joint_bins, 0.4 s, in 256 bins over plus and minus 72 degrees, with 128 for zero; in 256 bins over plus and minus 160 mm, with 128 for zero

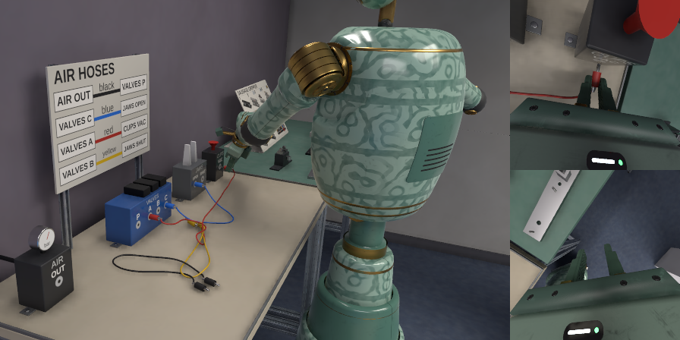R joints -20 66 5 128 71 -94 71, 338 -429 149, 30 -16 -94, -17 -98 11, 34. L joints 50 -4 -51 49 36 -76 98, 601 31 55, 44 0 -90, 48 -84 24, 13. Torso joints 432. Base. Camera -710 1078 625, 71 -63 -32, -65 -76 6

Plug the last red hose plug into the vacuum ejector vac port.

129 128 127 128 128 128 128 79 131 127 129 122 129 132 124 1 128 128 128 128
